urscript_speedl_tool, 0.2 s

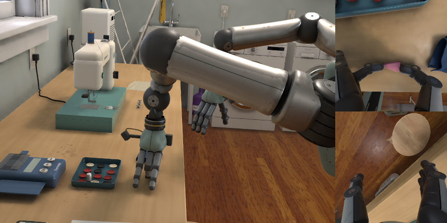R 193 482 1386, 0 100 0, -72 0 -69, 126, tips 0 -75 145, 23 74 147, 0 74 147, -23 74 147. L -11 555 1102, -1 100 -7, 18 7 98, 32, tips 0 27 128, 23 -100 131, 0 -23 130, -23 -101 131. Camera 556, 2 30 95, 100 -7 0

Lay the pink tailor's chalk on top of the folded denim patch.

speedl(in_tool([0.000, 0.000, 0.000, 0.00, 0.00, 0.00]), a=5) # right
rq_move(0) # right
set_thumb([0.000, 0.000, 0.000]) # right
set_index([0.000, 0.000, 0.000]) # right
set_middle([0.000, 0.000, 0.000]) # right
set_ring([0.000, 0.000, 0.000]) # right
speedl(in_tool([0.000, 0.000, 0.000, 0.00, 0.00, 0.00]), a=5) # left
rq_move(222) # left
set_thumb([0.000, -0.007, 0.003]) # left
set_index([0.000, 0.007, 0.007]) # left
set_middle([0.000, 0.006, 0.002]) # left
set_ring([0.000, 0.006, 0.006]) # left
